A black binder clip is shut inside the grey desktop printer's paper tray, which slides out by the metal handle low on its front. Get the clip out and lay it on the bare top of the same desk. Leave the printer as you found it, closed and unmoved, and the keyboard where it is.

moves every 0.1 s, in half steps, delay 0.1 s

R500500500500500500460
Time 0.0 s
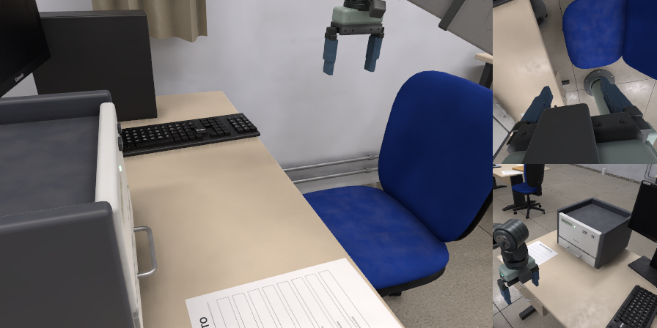C531 R560560457500600500595500530094e576511439

R489504489499500502460
R472510473498500504460
R453520452497500507500
R434528434497500512500
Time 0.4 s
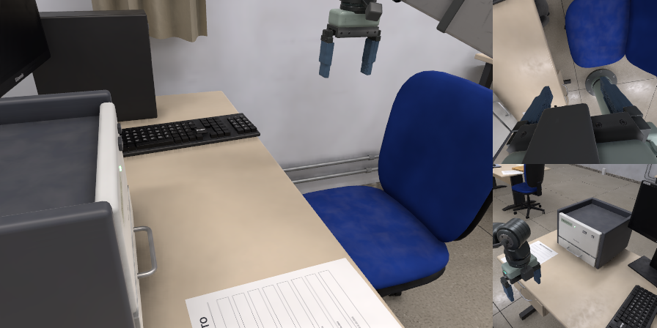C531 R556562453498600499595502530091e575512437

R424532423496500514460
R420532421496500514460
R417532422495500513460
R415532423495500513467
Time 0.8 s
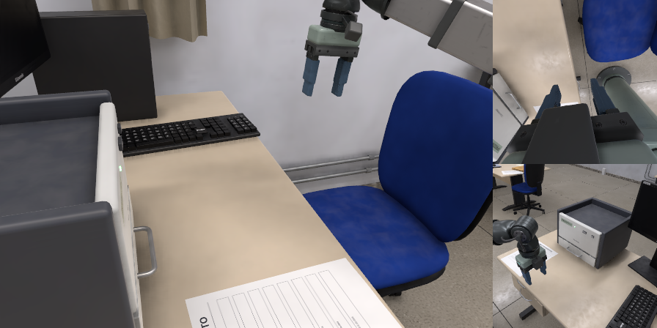C531 R541569437489599497595511530055e567518425

R417532424496500514500
R417536422496500516500
R421536424496500516500
R419538423495500513500
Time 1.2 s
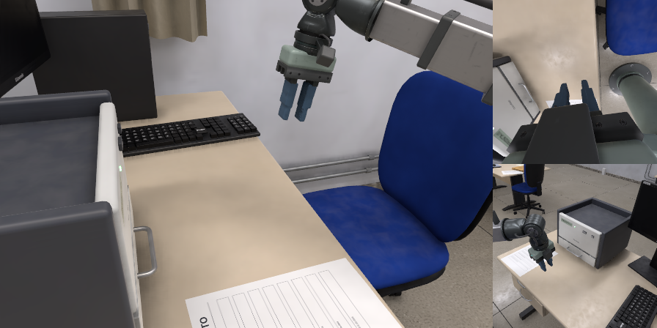C531 R523576421480598494593521529026e556524413

R418536421495500513500
R419534423496500514500
R421532424496500514500
R419532423495500513500
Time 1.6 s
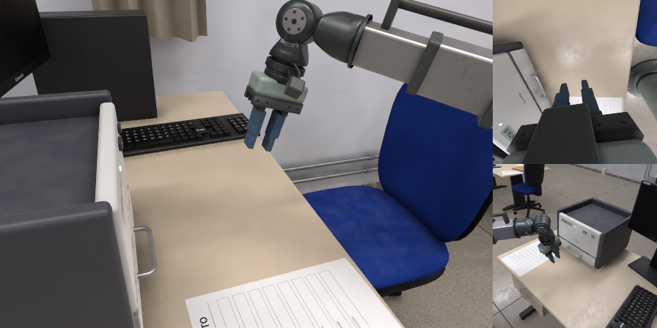C531 R506583405471595492591530528026e546532400

R417534424494500515500
R420534428496500516500
R420542432496500514500
R420548437496500514500
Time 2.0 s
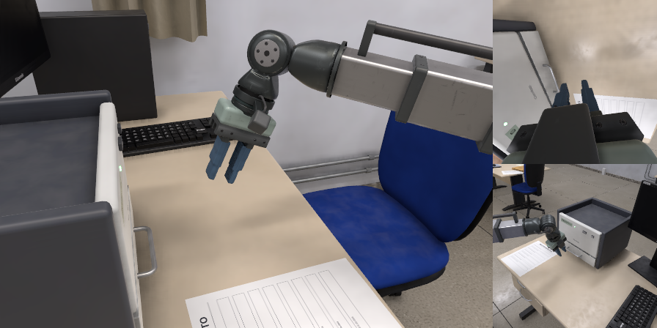C531 R489591389462592489588540527026e536540388

R418556442495500513500
R423560451495500511500
R435554464498500510500
R451546477499500508500
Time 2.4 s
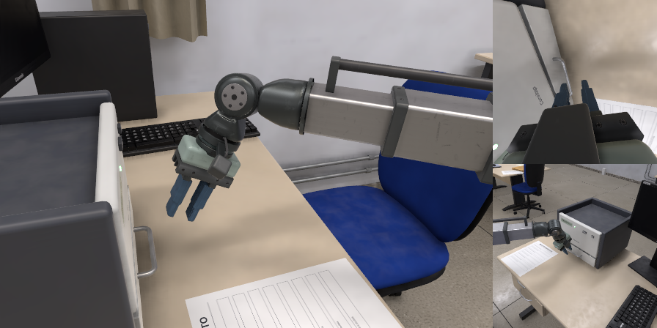C531 R473603377455588486584547526026e524551380

R472530488
R488512497
hold
hold
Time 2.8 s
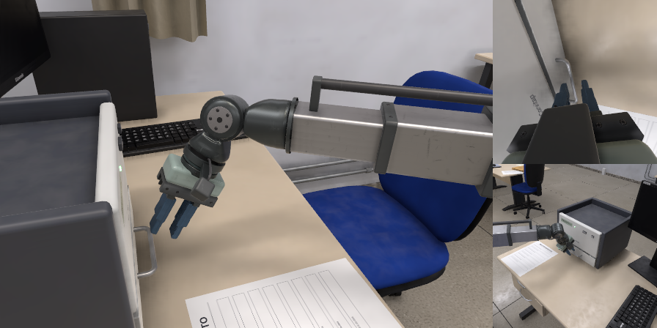C531 R468608375452587486583550526026e519558377

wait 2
R492510492
R485520485
R477532482
R475536481
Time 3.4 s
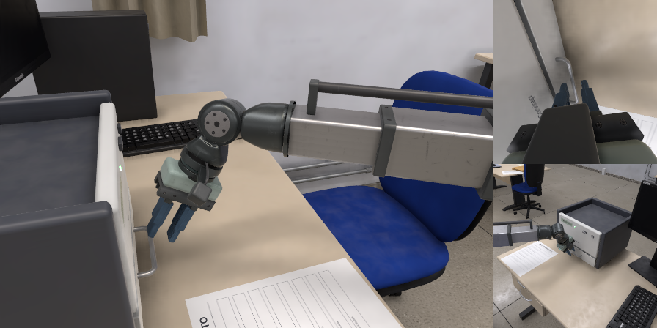C531 R466610374452587486583550526026e518560376

R478534486
R485528494
R492516499
hold
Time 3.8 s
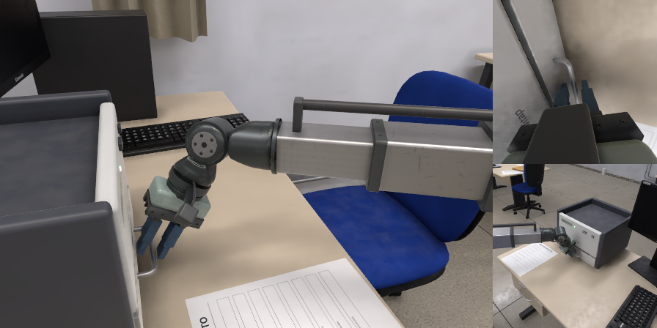C531 R462617371452587486583550526026e514566374

hold
R500500500499500502474
R500500500
hold
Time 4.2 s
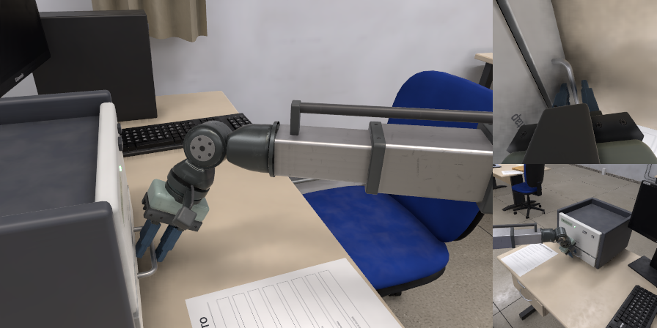C531 R461617371452587485583550526026e513566374

hold
hold
hold
hold
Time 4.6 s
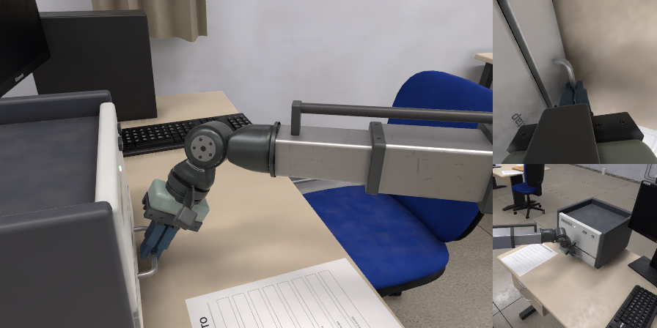C531 R461617371452586485582550525009e513566374

hold
R525500508
R550500514
R575500523
R587500525
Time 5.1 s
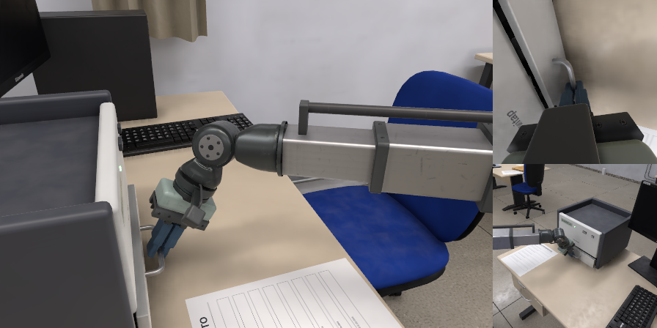C531 R466617372452586485582551526009e518566375

R594500528
R594500528501502498500
R597500527
R597502527
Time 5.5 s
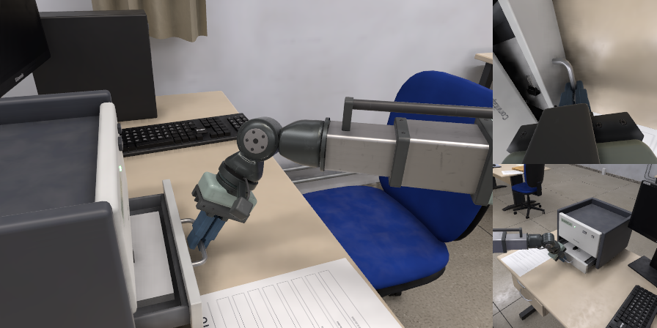C531 R483617378451586485582551526009e535566379

R595502526
R595502526
R582500521
R565500516
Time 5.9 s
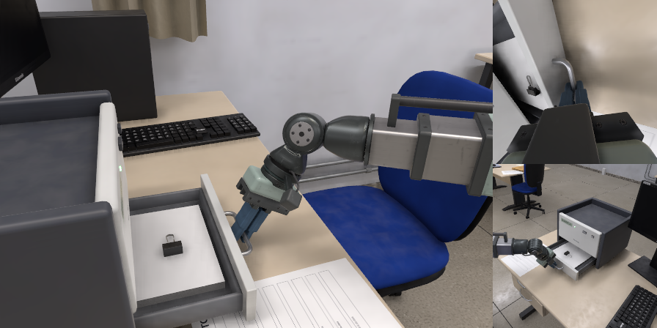C531 R502617384452586485582551526009e553566383

R536500506
R517500501
hold
hold
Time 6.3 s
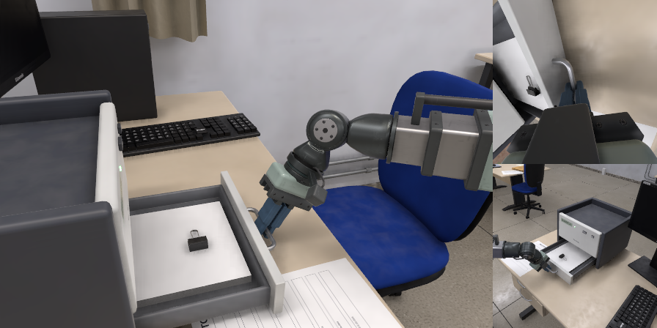C531 R510617386452586485583550526009e561566385

R503500497501500498514
hold
hold
R503500497500502500500
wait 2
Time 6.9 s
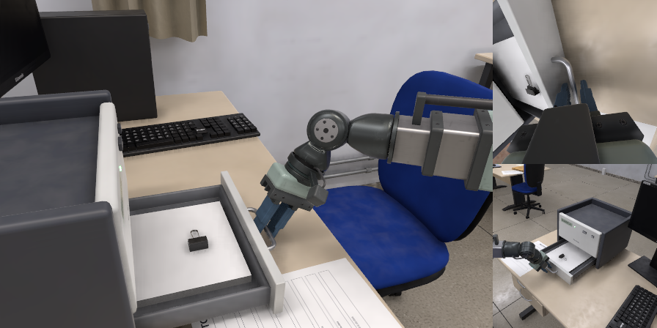C531 R511617386452587486583550525023e561566384

hold
hold
R506480502
R509454504500500500535
R506428502500500494500
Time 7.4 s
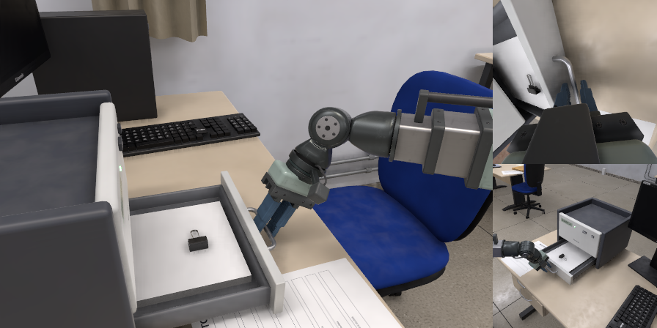C531 R512615386452587486583550525023e562565384

R492418499503500488500
R460434486507500479500
R432462472509500469500
R413486464511500463500
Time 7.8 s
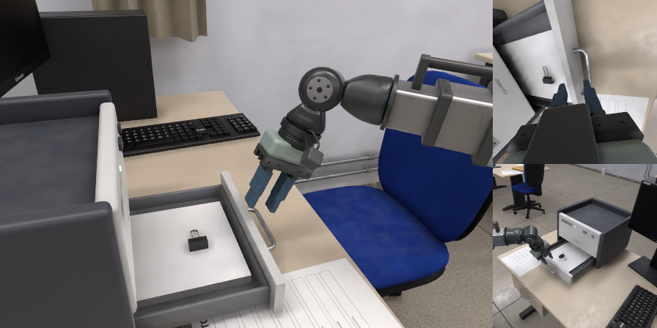C531 R507600384462592489588539526038e556551383

R418500464511500463500
R422512463510500465500
R427518467509500467500
R442516474507500473500
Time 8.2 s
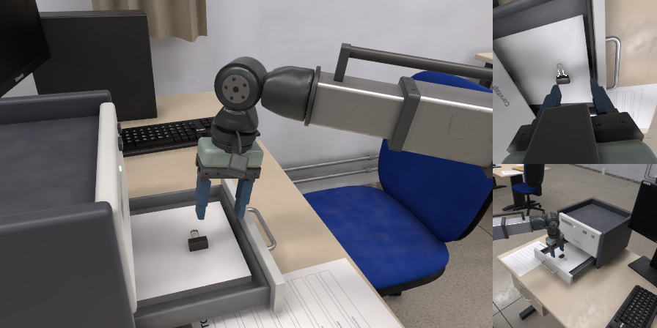C531 R490601377487599496595513528058e525546374

R460512481507500479500
R480506490
hold
hold
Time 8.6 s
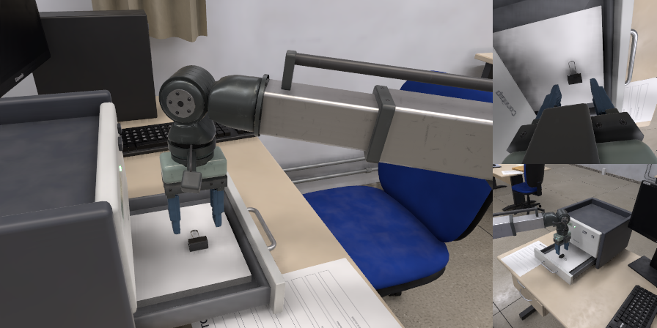C531 R483603373500600500596500529058e507547369

R500520500500502500500
R500540500
R498550499
R498546499
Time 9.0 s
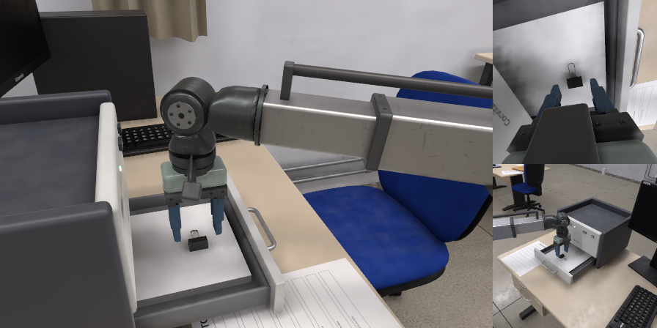C531 R483608373500600500596500528058e507551369

R498530499
hold
hold
R500498500500500500460
R500500500500500500460
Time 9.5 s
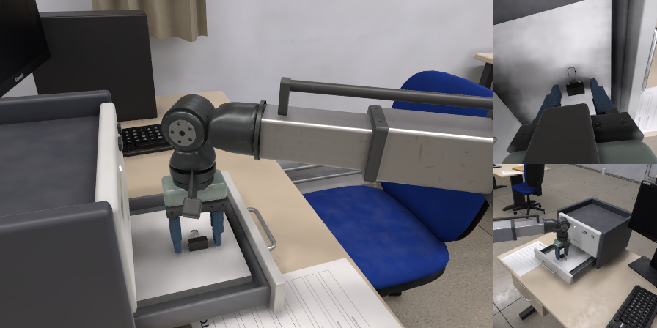C531 R483613373500600500596500528058e507556368

R500500500500500500460
hold
R500500500500500500460
R500500500500500500460
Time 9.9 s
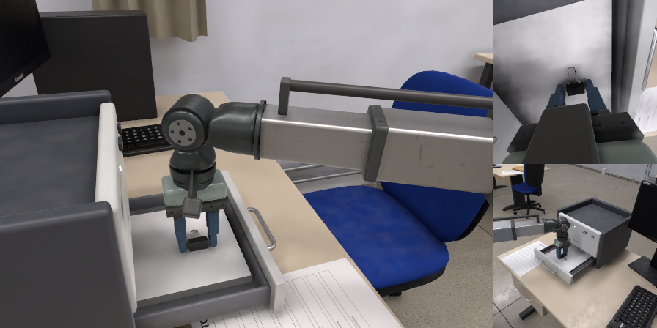C531 R483613373500600500596500528037e507556368

R500500500500500500467
hold
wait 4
R500486500
R500472504
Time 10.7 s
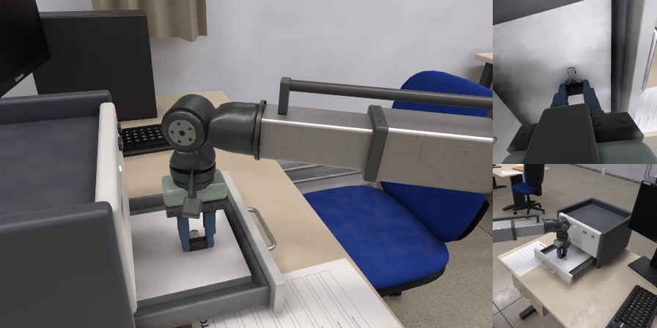C531 R483613373500600500596500528031e507556368

R497460512
R494456519
R493464523
R493476521
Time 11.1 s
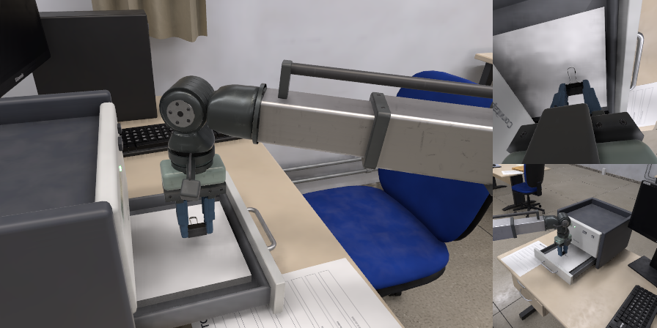C531 R482606375500600500596500528031e507550370

R495488511
R498496504
hold
hold
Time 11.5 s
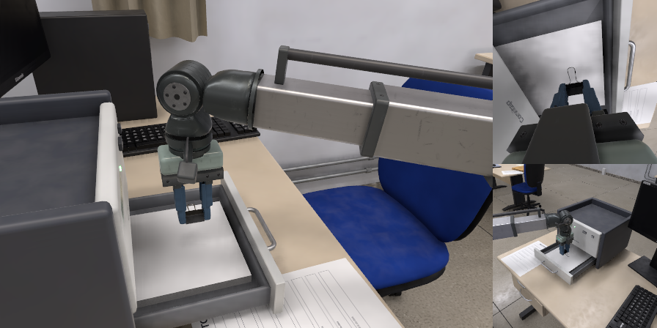C531 R481602378500600500596500528031e505547373

R493498521
R485498546
R477498575
R472498592
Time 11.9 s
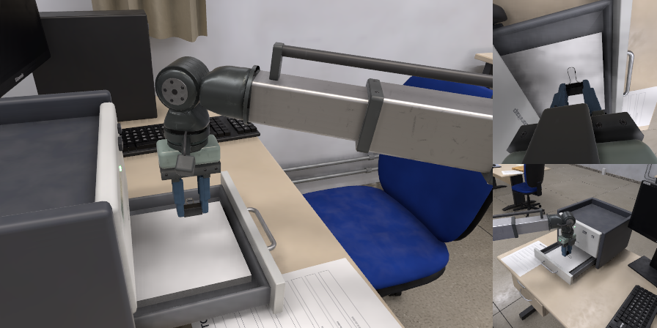C531 R479602385500600500596500528031e504546377

R470496603
R470496604
R469496606
R468496604
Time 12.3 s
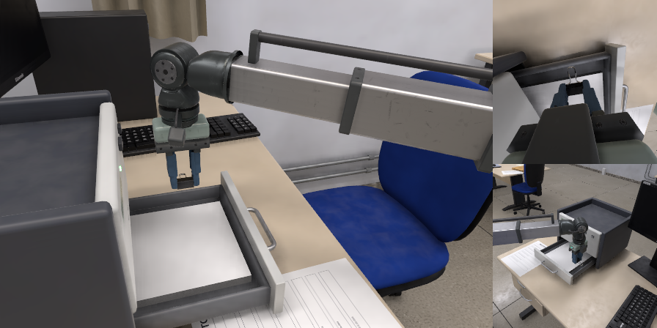C531 R473601406500600500596500528031e497546395

R470502603
R475516596
R480548574
R485578548
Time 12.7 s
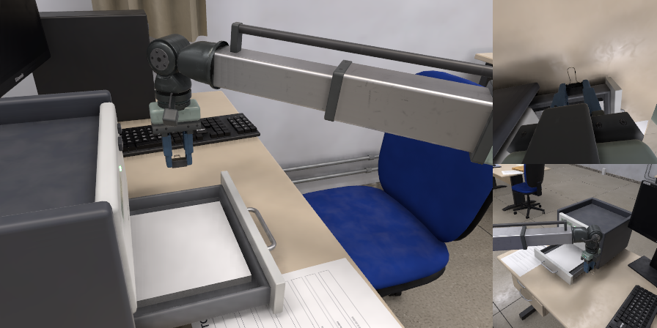C531 R467603427500600500596500528031e491546415

R491586522
R494576508
R496556498
R499538497
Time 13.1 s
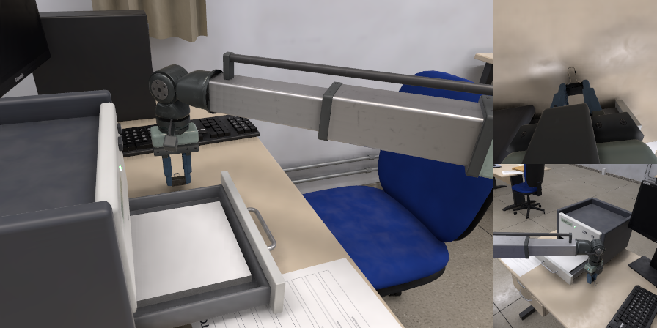C531 R465620431500600500596500528031e488561420

R499518497
R500506500
hold
hold
R500506500500500500515
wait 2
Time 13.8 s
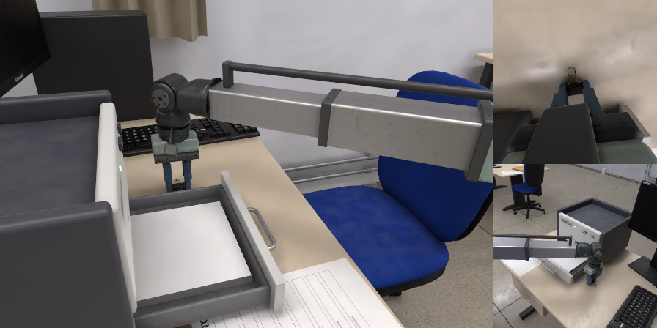C531 R465623431500600500596500528031e488565420

hold
hold
hold
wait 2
R501476498
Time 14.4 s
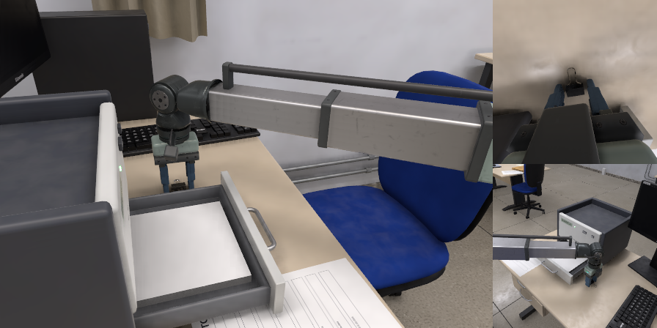C531 R465623431500600500596500528046e488565420

R503448497
R515422495498500504500
R532410491497500507460
R556418480495500513460
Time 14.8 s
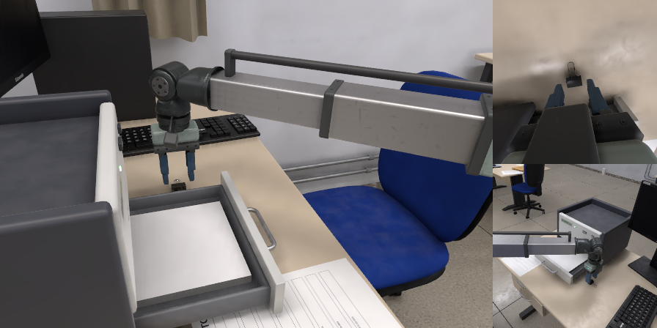C531 R466614430499600500596501528046e490557420

R572438467496500516460
R586462449495500517500
R588486439496500516460
R588496435496500516500
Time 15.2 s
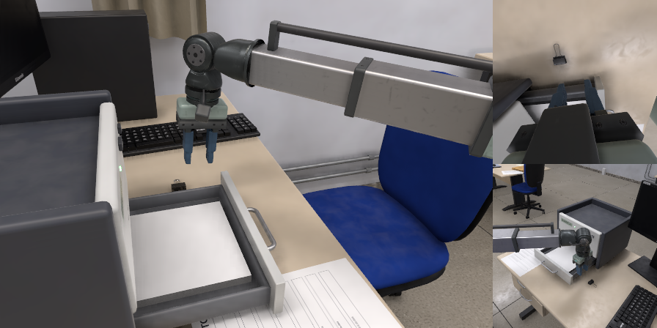C531 R480601423488599497595512528032e509545414

R583500435496498516500
R585502431494498515500
R583504431494500515500
R579514429496500516500
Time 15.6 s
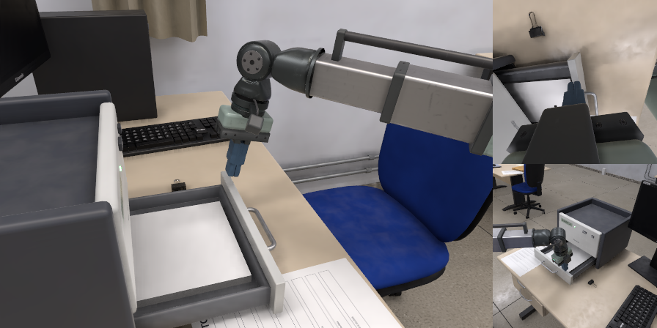C531 R498600410477597493593524528000e534546403

R573532429496500514500
R555558434496500509500
R539574443
R522568457499498502500
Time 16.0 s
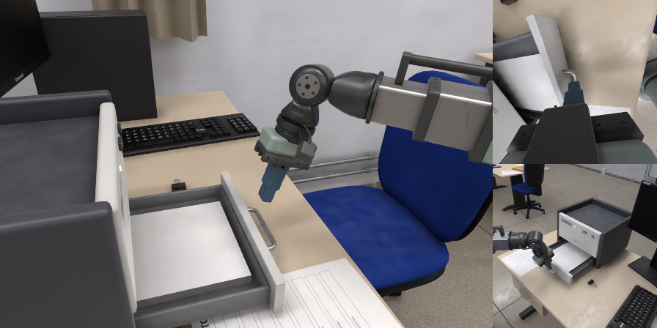C531 R513607395468594491590533527000e554554390

R510552470
R502528486
R500510494
hold
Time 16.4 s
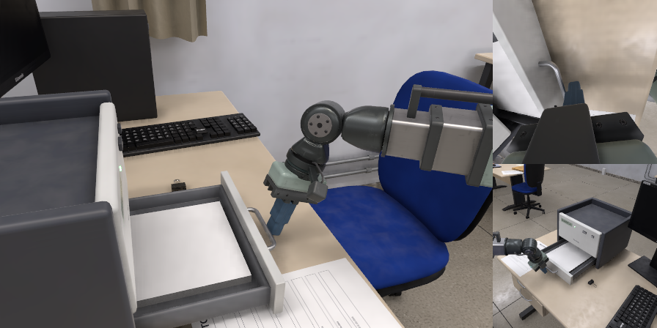C531 R516618388467594490590534527000e558563384

hold
R477500493
R452500485
R429500477
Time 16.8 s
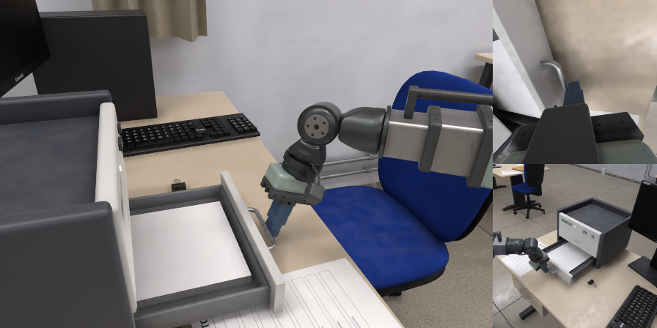C531 R514618387468594490590534527000e557563384

R414500473
R406500470
R405500469
R405500467
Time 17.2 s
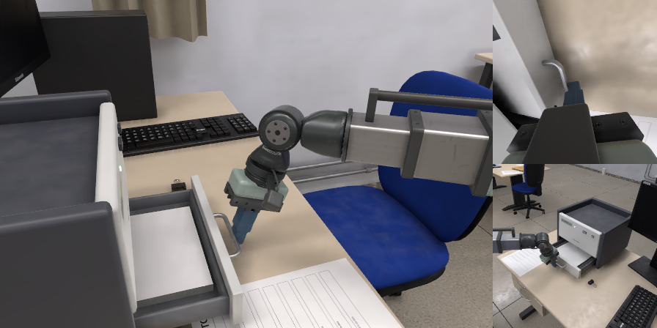C531 R496618382468594490590534528000e541563380

R405500467
R405500467
R407500468
R424500475
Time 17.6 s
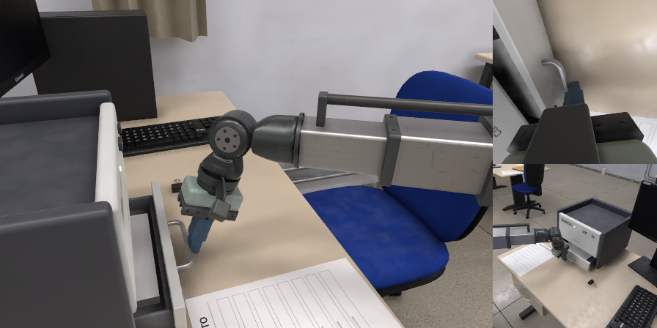C531 R477618375468594491590534527000e522563375

R439500479
R456500486
R468500489
R482498492
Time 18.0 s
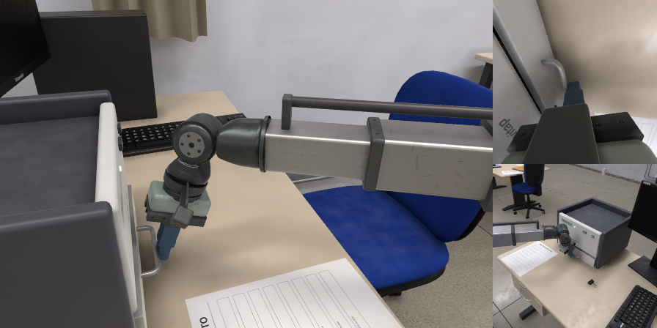C531 R466618372468594490590534527000e509563372

hold
R493500497
hold
R494498498
R506488502
R520474510499500502540
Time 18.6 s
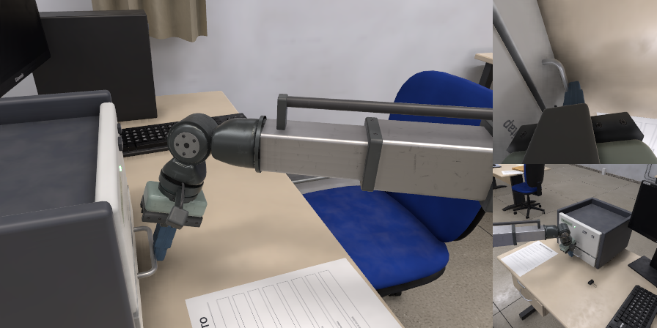C531 R465618372468594490590533527000e508563372

R537448520499500502540
R549436527500500500540
R553430529500500500540
R553426529500500500540
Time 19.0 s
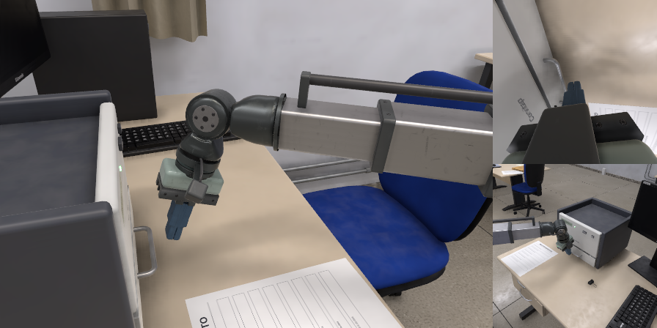C531 R473607376468594490590534527005e514556375

R552428526500500500540
R548432524500500500540
R538444518500500500540
R525462513500500500540
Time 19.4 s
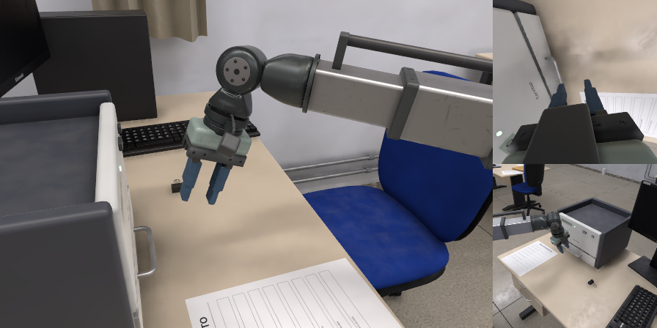C531 R483593381467594490590534527041e525543379

R512482507500500500540
R504496502500500500540
hold
hold
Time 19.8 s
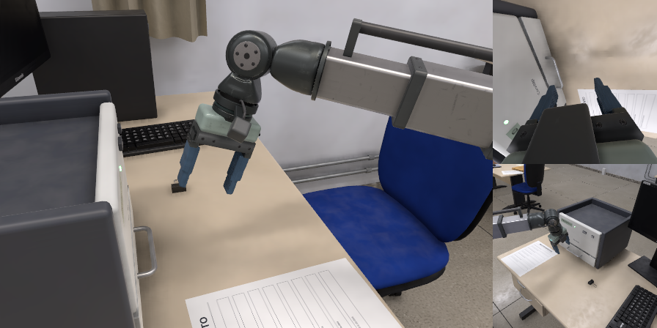C531 R486589382467594490590534527077e528538381

hold
hold
hold
hold
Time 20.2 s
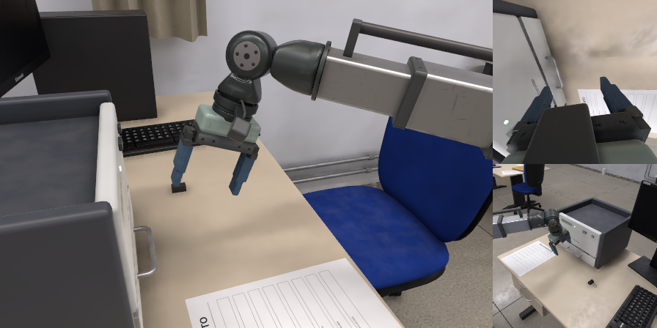C531 R486589382467594490590534527094e528538381

hold
hold
hold
hold
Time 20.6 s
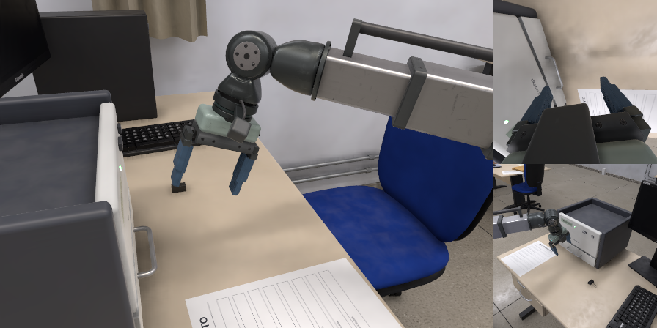C531 R486589382467594490590534527094e528538381

hold
hold
hold
hold
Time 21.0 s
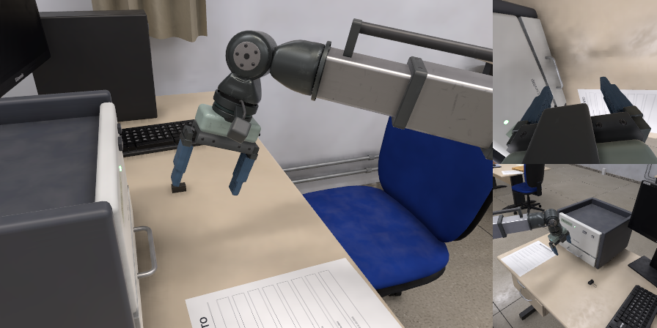C531 R486589382467594490590534527094e528538381

done
